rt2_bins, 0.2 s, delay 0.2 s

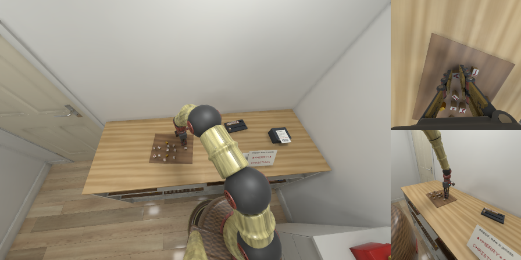R 503 439 892, -1 -1 -100, -81 -58 1, 19. Base. Camera 46 217 1833, 53 14 -84, 26 -96 0

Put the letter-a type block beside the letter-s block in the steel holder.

0 128 128 134 128 128 128 229 128 128 128
